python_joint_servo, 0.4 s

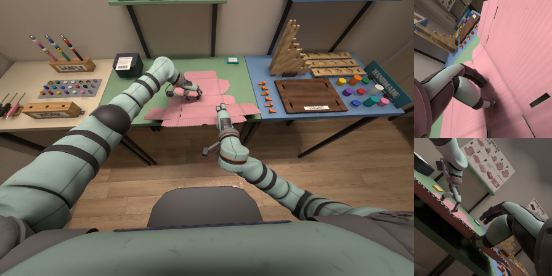R joints 15 19 -47 129 -18 -86 79, 433 -67 107, 64 2 -77, 77 1 64, 42, tips 13 13 104, 18 68 105, 3 68 105. L joints 68 16 -39 38 100 -74 -42, 618 42 15, 4 0 -100, -19 98 0, 36, tips 13 -15 105, 18 -64 105, 3 -64 105. Torso joints 240. Base. Camera 122 -4 546, 45 -2 -89, -4 -100 1
right.servo_j([0.268, 0.327, -0.825, 2.254, -0.308, -1.501, 1.378])
right.gripper.move(0.042)
right.move_thumb(0.013, 0.013, 0.104)
right.move_index(0.018, 0.068, 0.105)
right.move_middle(0.003, 0.068, 0.105)
left.servo_j([1.186, 0.284, -0.674, 0.672, 1.751, -1.299, -0.741])
left.gripper.move(0.036)
left.move_thumb(0.013, -0.015, 0.105)
left.move_index(0.018, -0.064, 0.105)
left.move_middle(0.003, -0.064, 0.105)
torso.move(0.240)
base.move(0.000, 0.000, 0.000)

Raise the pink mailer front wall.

right.servo_j([0.168, 0.413, -0.987, 2.039, -0.749, -1.304, 1.728])
right.gripper.move(0.043)
right.move_thumb(0.013, 0.012, 0.104)
right.move_middle(0.003, 0.067, 0.105)
left.servo_j([1.178, 0.269, -0.667, 0.632, 1.752, -1.279, -0.788])
left.gripper.move(0.035)
left.move_thumb(0.013, -0.017, 0.105)
left.move_index(0.018, -0.064, 0.106)
